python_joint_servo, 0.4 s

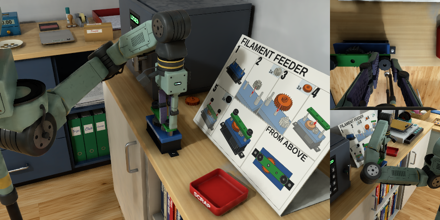R joints -51 96 55 119 66 116 101, 583 -41 960, -1 -1 -100, 7 -100 1, 24. Torso joints 557. Base. Camera 343 -724 1405, 27 82 -50, 95 -31 0
arm.servo_j([-0.888, 1.669, 0.963, 2.070, 1.146, 2.029, 1.757])
arm.gripper.move(0.024)
torso.move(0.557)
base.move(0.000, 0.000, 0.000)

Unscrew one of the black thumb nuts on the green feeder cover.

arm.servo_j([-0.924, 1.717, 0.992, 2.074, 1.125, 1.972, 1.465])
arm.gripper.move(0.000)
